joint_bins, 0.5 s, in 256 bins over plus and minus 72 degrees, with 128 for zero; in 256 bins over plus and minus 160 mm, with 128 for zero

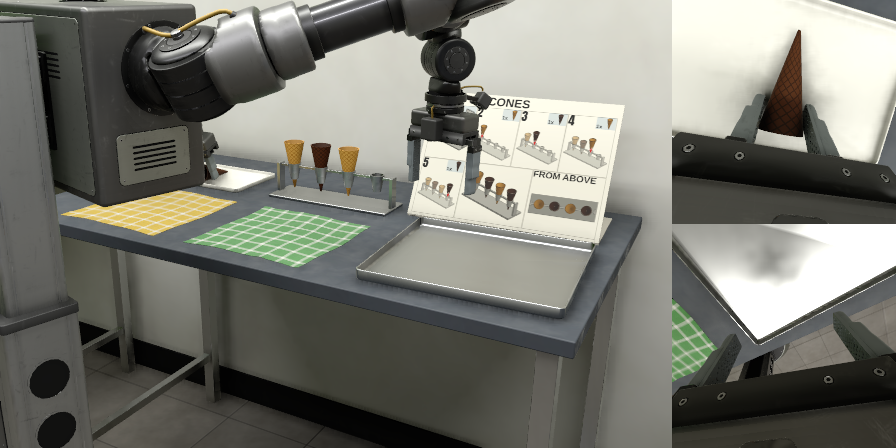R joints 119 45 -122 108 -74 16 150, 501 -350 1034, 0 0 -100, 0 -100 0, 110. L joints 88 58 -110 90 -51 -18 134, 594 483 874, 39 11 -91, 26 -97 0, 45. Torso joints 760. Base. Camera -501 -1082 1369, 67 67 -32, 70 -71 0

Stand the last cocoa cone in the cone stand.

129 128 128 128 127 129 128 255 141 130 128 135 116 133 130 101 125 128 128 128
